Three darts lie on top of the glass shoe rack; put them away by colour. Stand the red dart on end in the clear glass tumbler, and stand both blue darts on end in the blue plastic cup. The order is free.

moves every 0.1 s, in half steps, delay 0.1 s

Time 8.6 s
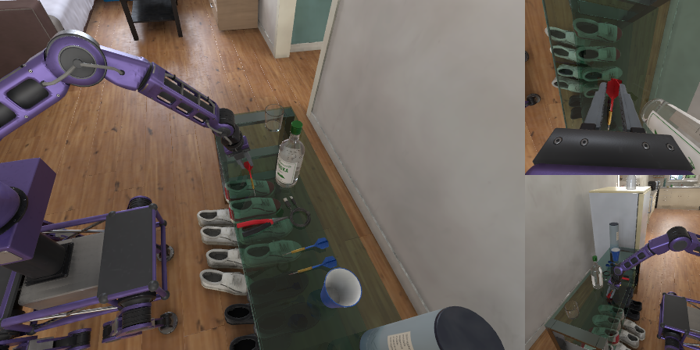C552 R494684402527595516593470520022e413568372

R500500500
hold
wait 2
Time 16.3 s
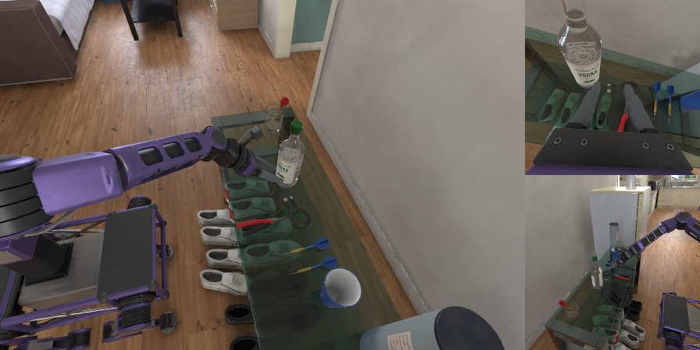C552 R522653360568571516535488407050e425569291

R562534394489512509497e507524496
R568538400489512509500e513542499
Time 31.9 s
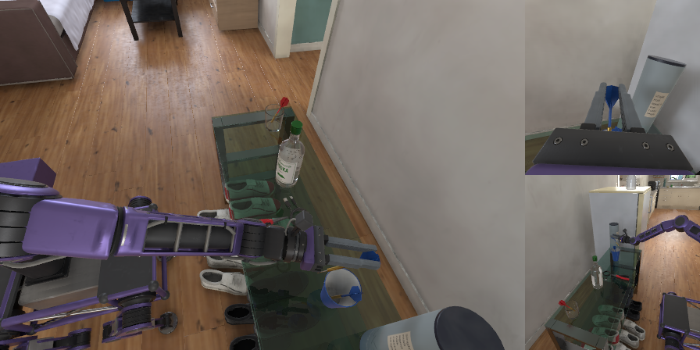C552 R564621295599504488489492401022e425574288

R512500500497500483500
R520500497497500472500
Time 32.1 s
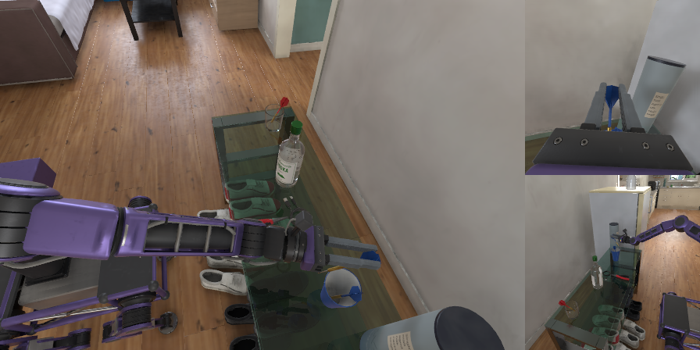C552 R564621295599501488488492401022e426578288

R524500497495500461500
R521520496495500461500
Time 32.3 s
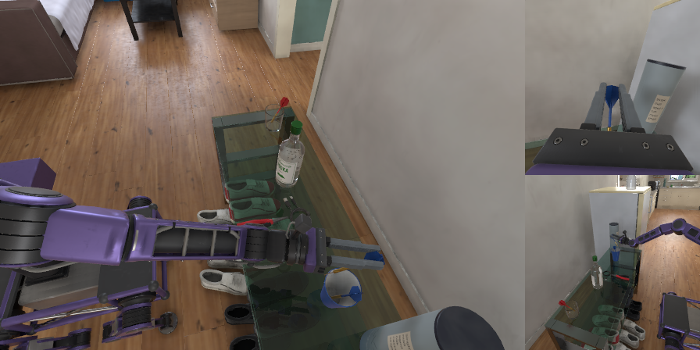C552 R567621294599489488487492401022e429587289

R513542502495500468500
R501560502497500480500
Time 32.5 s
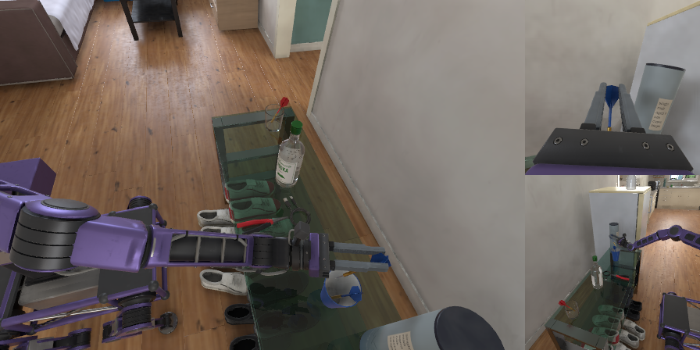C552 R569624294596475489486491401022e431600293

R492572502
R489576502
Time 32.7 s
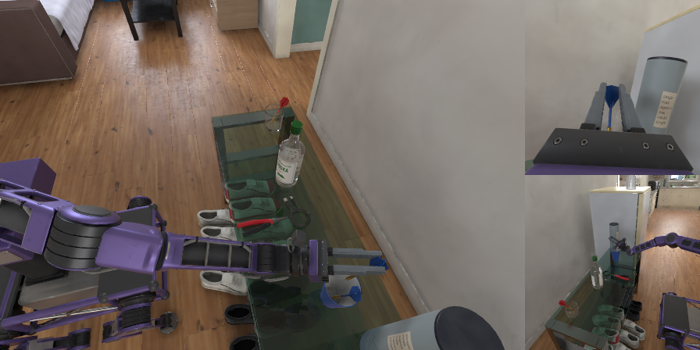C552 R569631294595470489486491401022e431608296

R489574502
R492562502
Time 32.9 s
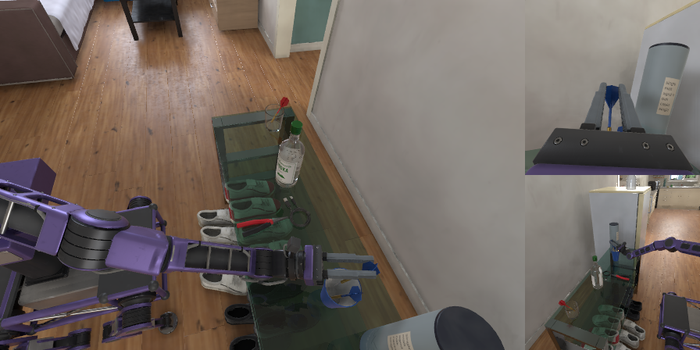C552 R567639295595470489486492401022e431615298

R494548501
R497532502
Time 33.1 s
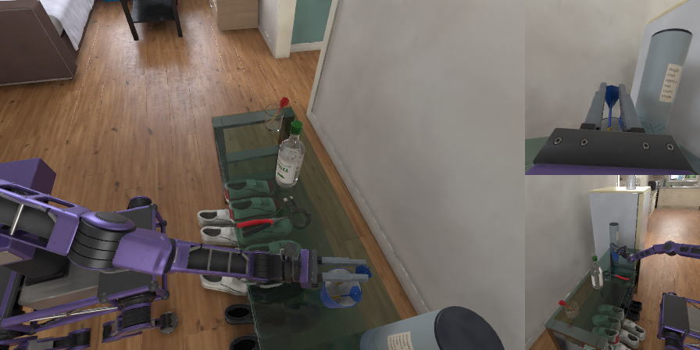C552 R567645295595470489486491401022e431620300

R498520501
hold
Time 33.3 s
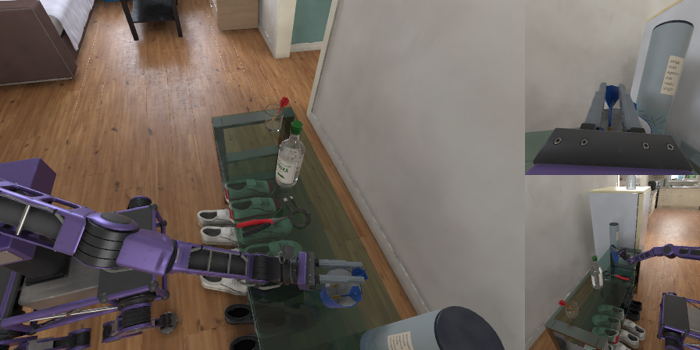C552 R566648295595470489486492401022e430623301

hold
hold
